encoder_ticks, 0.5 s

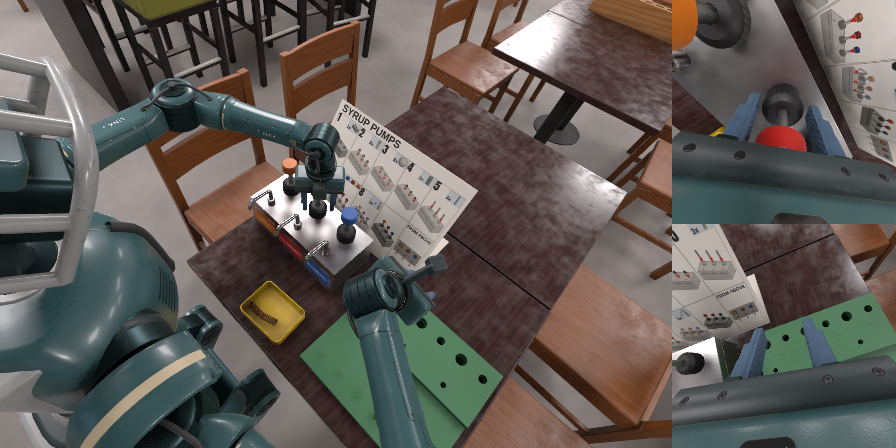R joints 95 78 -90 132 -128 75 -110, 469 -320 241, 69 -13 -71, -18 -98 0, 44. L joints 91 8 -95 69 -87 86 -74, 520 -2 139, 0 0 -100, 70 -71 0, 56. Torso joints 340. Base. Camera 122 -376 850, 45 35 -82, 70 -72 7
3131,2932,1020,3554,596,2899,793,44,3081,2137,969,2837,1053,3026,1208,56,340,0,0,2048

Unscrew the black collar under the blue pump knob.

3131,2932,1019,3555,596,2899,793,44,3128,2140,998,2839,1085,3075,1203,66,340,0,0,2048
